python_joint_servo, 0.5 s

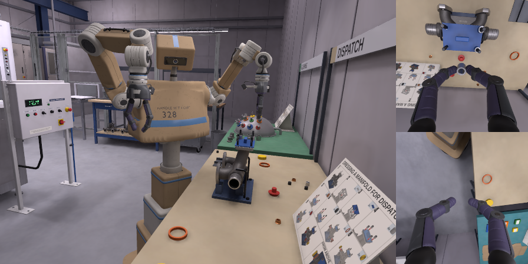R joints 152 29 -138 99 -73 48 114, 376 -319 352, 0 0 -100, 86 51 0, 24, tips 0 -20 145, 0 20 146. L joints 145 8 -136 77 -72 59 103, 426 219 375, 0 0 -100, -74 67 0, 14, tips 0 15 146, 0 -16 147. Torso joints 568. Base. Camera 1160 -598 523, -81 54 -22, 55 83 4
right.servo_j([2.652, 0.511, -2.411, 1.725, -1.281, 0.840, 1.983])
right.gripper.move(0.024)
right.move_thumb(0.000, -0.020, 0.145)
right.move_index(0.000, 0.020, 0.146)
left.servo_j([2.523, 0.141, -2.377, 1.341, -1.265, 1.031, 1.795])
left.gripper.move(0.014)
left.move_thumb(0.000, 0.015, 0.146)
left.move_index(0.000, -0.016, 0.147)
torso.move(0.568)
base.move(0.000, 0.000, 0.000)

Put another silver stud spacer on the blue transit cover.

right.servo_j([2.651, 0.508, -2.411, 1.724, -1.281, 0.841, 1.983])
left.servo_j([2.523, 0.142, -2.378, 1.341, -1.265, 1.030, 1.794])
left.gripper.move(0.000)
left.move_thumb(0.000, 0.009, 0.144)
left.move_index(0.000, -0.007, 0.144)
base.move(0.001, 0.000, -0.116)
